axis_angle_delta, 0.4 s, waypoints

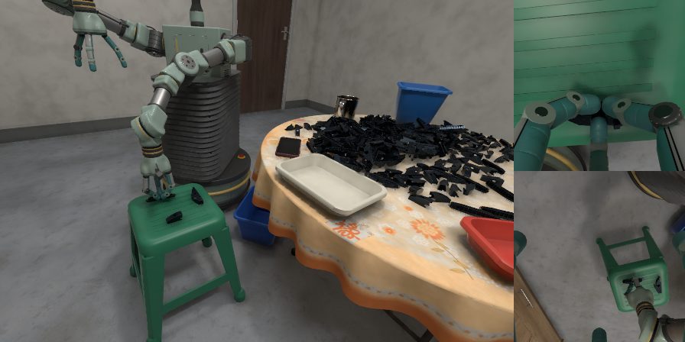R 470 -171 799, 0 0 -100, 0 100 0, 142, tips 0 -82 147, 71 41 147, -71 41 147. L 638 103 420, 5 4 -100, 94 -34 4, 10, tips 0 12 144, 10 -2 143, -15 -9 146. Camera 1228 538 900, -86 -15 -48, -21 98 5

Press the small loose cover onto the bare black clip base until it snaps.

right position: 0.0 0.0 0.0; rotation: -0.99 -0.15 0.04 0.1
left position: -0.1 0.0 -0.3; rotation: 0.11 0.09 0.99 0.2; gripper: 3.2; thumb: 0.0 1.4 0.2; index: 1.2 -1.1 0.3; middle: -0.7 -0.3 0.0
